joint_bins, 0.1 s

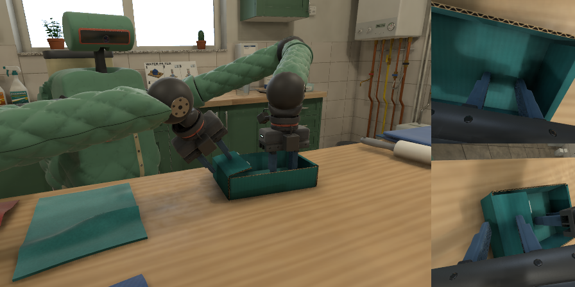R joints 95 44 -83 122 -71 58 -80, 615 20 64, -4 64 -77, 41 71 57, 40. L joints 119 41 -115 111 -72 78 -147, 711 147 15, 0 0 -100, 51 86 0, 39. Torso joints 455. Base. Camera 1061 -416 295, -69 66 -29, 70 72 -3

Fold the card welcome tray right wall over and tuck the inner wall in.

128 124 127 123 139 137 126 86 128 128 128 128 128 128 128 92 129 128 128 128
